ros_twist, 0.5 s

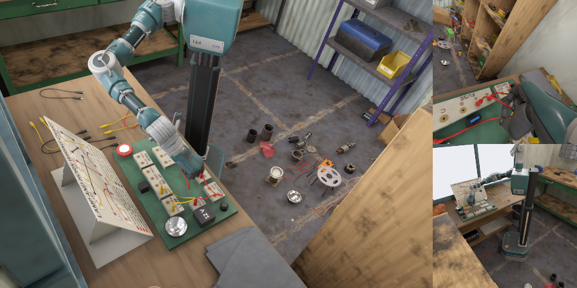R 541 85 874, -6 1 -100, 14 99 0, 0, tips 17 42 107, 20 51 108, 6 43 69, -10 40 61, -21 39 55. Base. Camera 1211 182 1791, -67 -3 -74, -19 97 14

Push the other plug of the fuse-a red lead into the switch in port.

twist: {linear: {x: -0.008, y: -0.012, z: 0.020}, angular: {x: -0.01, y: -0.04, z: -0.15}}
gripper: {position: 0.000}
thumb: {thumb_x: 0.000, thumb_y: 0.000, thumb_z: 0.000}
index: {index_x: 0.000, index_y: 0.000, index_z: 0.000}
middle: {middle_x: 0.000, middle_y: 0.000, middle_z: -0.010}
ring: {ring_x: 0.000, ring_y: 0.003, ring_z: -0.008}
little: {little_x: 0.000, little_y: 0.002, little_z: -0.004}
cmd_vel: {linear: {x: 0.000, y: 0.000}, angular: {z: 0.000}}
